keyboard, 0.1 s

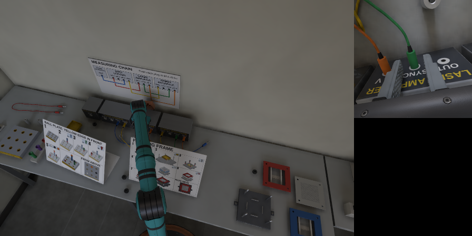R -209 1192 743, 0 100 0, -96 0 26, 33. Base. Camera 1268, 1 82 57, 100 -1 0

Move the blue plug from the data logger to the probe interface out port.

> d3 r25 s10 e6 x4
